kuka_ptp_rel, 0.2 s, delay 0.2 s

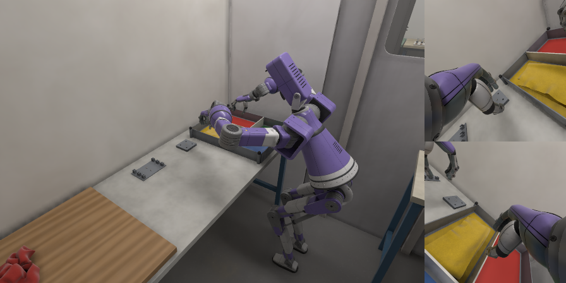R joints 152 46 -108 125 58 -62 77, 539 -79 1003, 24 6 -97, 94 24 25, 49, tips 15 15 124, 21 79 125, 4 79 125, -12 80 121. L joints 145 60 -103 110 74 -51 40, 594 187 1000, 19 -7 -98, -92 32 -20, 39, tips 15 -19 125, 21 -73 125, 4 -74 125, -13 -74 122. Torso joints 328. Base. Camera -308 1306 1760, 52 -67 -52, -80 -60 -2

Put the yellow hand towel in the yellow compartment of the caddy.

R: PTP_REL {A1 -0.19, A2 -0.14, A3 -0.03, A4 -0.22, A5 -0.16, A6 0.10, A7 0.01}
R: GRIP(49.4)
R: SET_index({index_x 0.0, index_y -1.2, index_z 0.0})
R: SET_ring({ring_x 0.0, ring_y -1.2, ring_z 0.0})
L: GRIP(32.1)
L: SET_thumb({thumb_x -0.4, thumb_y -0.7, thumb_z 0.9})
L: SET_index({index_x 0.0, index_y 0.8, index_z 0.8})
L: SET_middle({middle_x 0.0, middle_y -0.4, middle_z 1.0})
